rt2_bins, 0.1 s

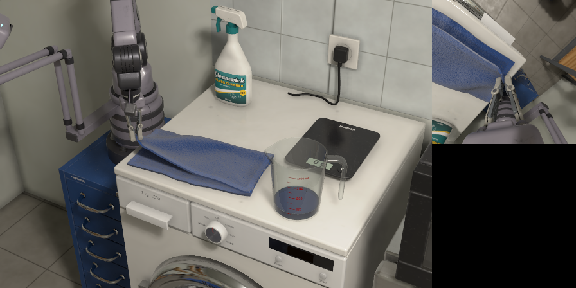R 239 -299 77, -1 1 -100, -62 -78 0, 3. Camera 1103 -1328 939, -44 70 -56, 86 51 -3

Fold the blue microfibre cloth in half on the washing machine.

0 128 127 126 128 127 127 255
